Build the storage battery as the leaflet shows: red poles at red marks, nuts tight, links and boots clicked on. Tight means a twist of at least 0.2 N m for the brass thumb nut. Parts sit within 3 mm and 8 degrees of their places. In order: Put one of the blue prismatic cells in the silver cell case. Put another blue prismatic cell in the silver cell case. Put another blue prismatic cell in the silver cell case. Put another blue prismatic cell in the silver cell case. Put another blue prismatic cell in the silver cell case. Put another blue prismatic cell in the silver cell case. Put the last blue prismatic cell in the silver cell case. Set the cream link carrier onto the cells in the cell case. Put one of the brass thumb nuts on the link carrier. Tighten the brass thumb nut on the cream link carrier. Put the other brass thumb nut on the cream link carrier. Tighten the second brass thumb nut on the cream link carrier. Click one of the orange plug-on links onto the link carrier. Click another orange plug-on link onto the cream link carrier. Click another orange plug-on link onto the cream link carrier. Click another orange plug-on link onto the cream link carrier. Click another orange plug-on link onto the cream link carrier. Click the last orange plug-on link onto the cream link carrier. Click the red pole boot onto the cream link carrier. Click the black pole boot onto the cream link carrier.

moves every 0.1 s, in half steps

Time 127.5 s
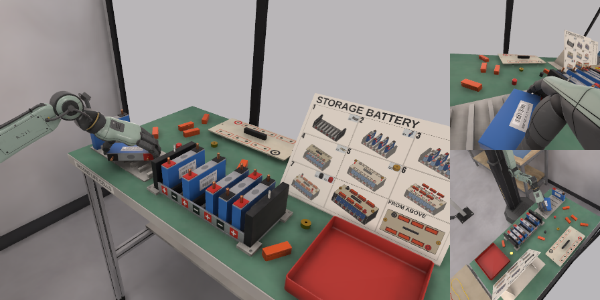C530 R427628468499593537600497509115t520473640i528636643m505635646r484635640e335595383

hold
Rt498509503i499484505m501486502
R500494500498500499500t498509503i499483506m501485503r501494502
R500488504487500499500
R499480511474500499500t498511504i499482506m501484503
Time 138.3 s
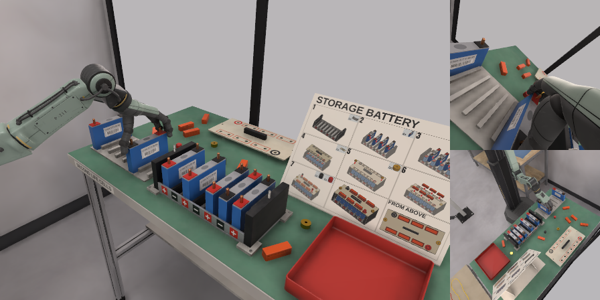C530 R438618468508600496556499583115t519475640i528633643m505639642r484633642e354591396

Rt500508503m500492503
Rt500509504i499497502r500498501
Rt499508503m500490503
Rt499510503i499497501m500488503r500498501
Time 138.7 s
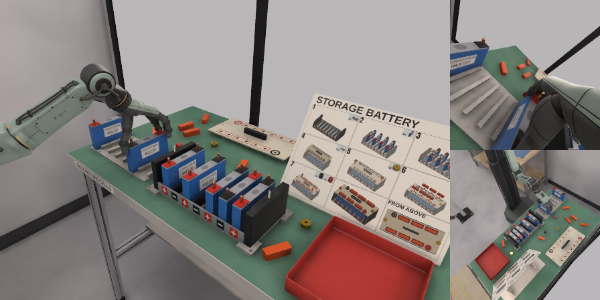C530 R438618468508600496556499583115t520478642i527630645m505640643r484631643e354591396

Rt499512504i500496502m500487504r500498501
hold
R501500503t498512503i500497501m501485504
R501498503t498514503i499498500
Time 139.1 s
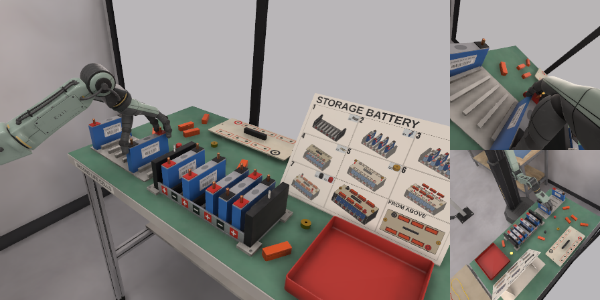C530 R438618468507600496556499583115t521480643i528627647m505641643r484629644e354591396

R502496501t497514503m501483504r500499500
R500492500t497513503i499499500m502481504
R500488500t496513503i499498501m502480504
R500484500t496514503m502481504
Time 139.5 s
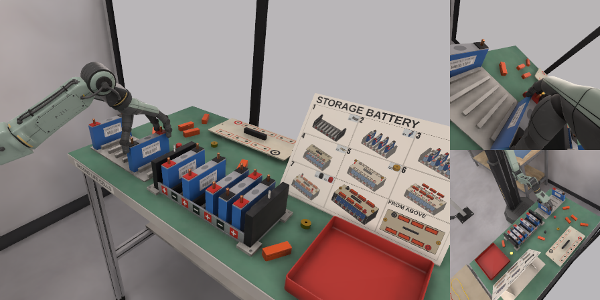C530 R438617468507600495557500582115t521482644i527626647m505643643r484628644e355591396

Rt496515503i499498501m502484504
Rt496514502r500501500
R500490500t496510502i499501500
Rt496506501i499503499m502483504
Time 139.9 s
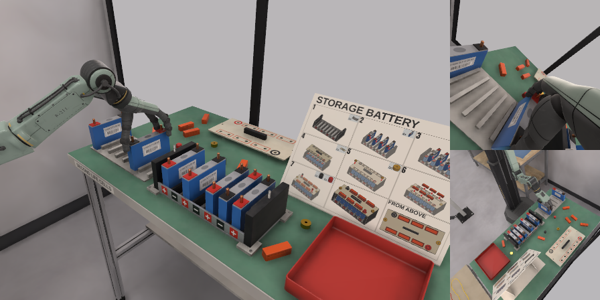C530 R438616468507600495557500582115t520484645i527626647m505645643r484629644e355591396

Rt496503500i500504498m502483504
R498490499t496501499i500505498m502484504
R498488499t496501499
R500486500t497504501i499500500m502483504
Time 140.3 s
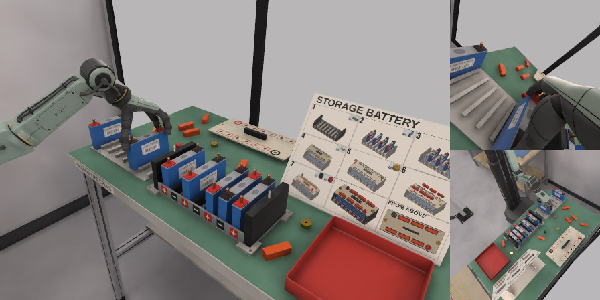C530 R438615468507600496557500582115t519480643i528630645m506642644r484629644e355591397

R500486500t497509502i499496501m501481503
Rt498511503i499495501m501482503
Ri499497501m501485503
hold
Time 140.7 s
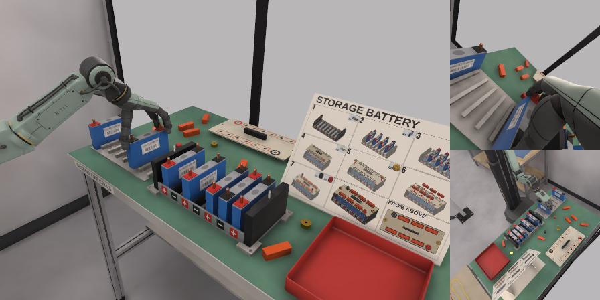C530 R438614468507600496557500582115t519480643i528627646m506641644r484629644e356591397

Rt497512502m501484503
Rt497510502m501485503
R498492499
R498490499t497507502i499500500
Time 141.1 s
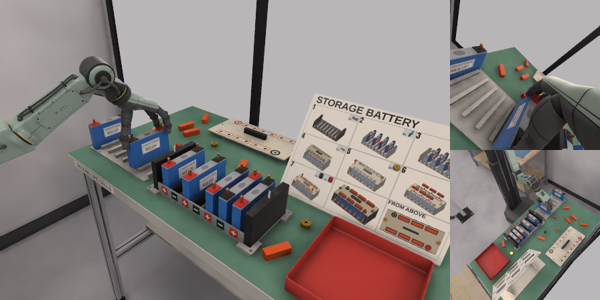C530 R438614468507600496557500582115t519482644i528627646m506643643r484629644e356591397

R500490500
R500492500
Rt498507501i499501499
Rt498506500i499502499m501485503
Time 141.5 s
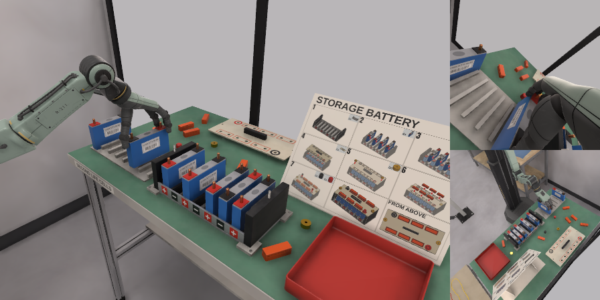C530 R438613468507600496557500582115t519482644i527627646m505643643r484629644e356591397

Rt498505500
Rt497507501i499500500m501481504
R498492499t497513503i499496501m501478504
R498488499t497515503i499495501
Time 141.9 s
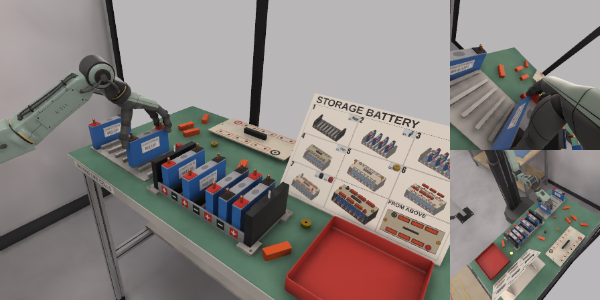C530 R438613468507600496557500582115t519482643i527627646m505642643r484629644e356591397

R500480500
R500466500t497514503i499498501m502482504
R500454500
R500446500i499500500m502479504
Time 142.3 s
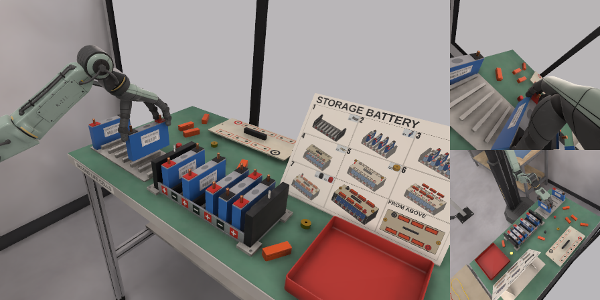C530 R438606468507600496557499582115t519483644i527625647m505643643r484629644e358590399

R498440499t497512502i499500500m502481504
R498436499t497509502i499501500
R498438499t497507501i499502499m502482504
R500442500t497506501i499502499
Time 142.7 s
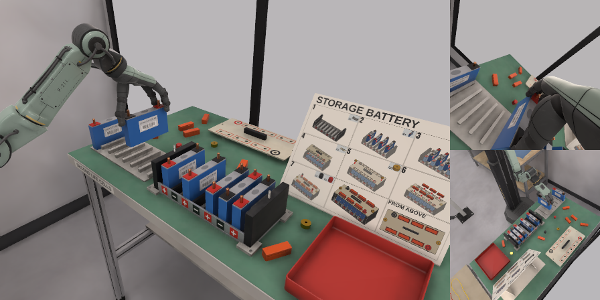C530 R438594468507600496557499582115t520483644i527626647m505644643r484629644e363588402

R500446500t497505500i499503499
R500456500t497504500
R500466500
R498480499t497507501i499499500m502478504
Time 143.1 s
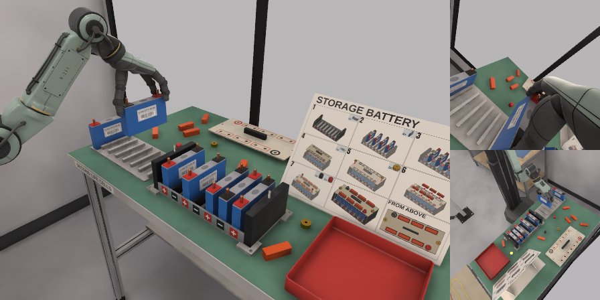C530 R438585468507600496557499582115t519481643i527629646m506642643r484629644e368585405

Rt497509502i499498501
Rt497510502i499498501
Rt497511502m501480504
R501494498t497510502m501482504
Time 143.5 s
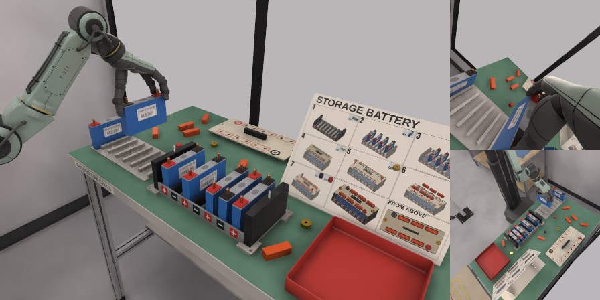C530 R438585468507600496557500582115t520482644i527628647m506642643r484629644e368585406

R509486491t496508502i499499500m501482504
R520478481501500498500t496507501i499500499m502482504
R542478462t496506501i499501499
R563484445503500499500t497506501m502483504
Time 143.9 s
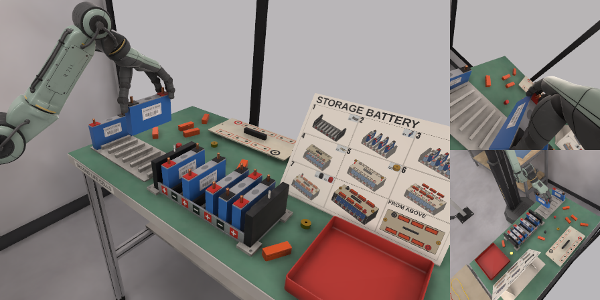C530 R445582462508600496556499583115t519481644i527628646m506642644r484629644e372584405

R574488435t497507501i499500500m501482504
R577490432503500497500t497508501m501480504
R576492434
R576494436502502496500t497508502i499499501
